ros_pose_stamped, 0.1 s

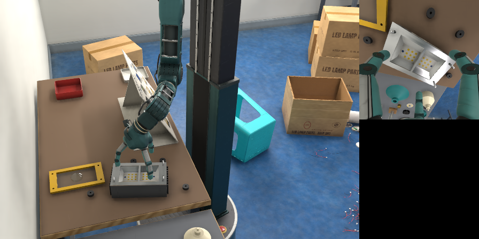R 355 198 120, 0 0 -100, -84 54 0, 141, tips 0 -77 153, 69 40 153, -69 40 153. Base. Camera 867 1204 1117, -46 -67 -58, -83 56 0
pose: {position: {x: 0.3551, y: 0.1978, z: 0.1200}, orientation: {x: 0.481, y: -0.877, z: 0.001, w: 0.000}}
gripper: {position: 0.1406}
thumb: {thumb_x: 0.0000, thumb_y: -0.0774, thumb_z: 0.1527}
index: {index_x: 0.0685, index_y: 0.0396, index_z: 0.1526}
middle: {middle_x: -0.0687, middle_y: 0.0397, middle_z: 0.1526}
base: {forward: 0.0000, left: 0.0000, turn_left: 0.000}

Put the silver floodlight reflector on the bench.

pose: {position: {x: 0.3551, y: 0.1978, z: 0.1160}, orientation: {x: 0.481, y: -0.877, z: 0.001, w: 0.000}}
gripper: {position: 0.1207}
thumb: {thumb_x: 0.0000, thumb_y: -0.0684, thumb_z: 0.1527}
index: {index_x: 0.0585, index_y: 0.0336, index_z: 0.1526}
middle: {middle_x: -0.0587, middle_y: 0.0337, middle_z: 0.1526}
base: {forward: -0.0001, left: 0.0000, turn_left: 0.000}
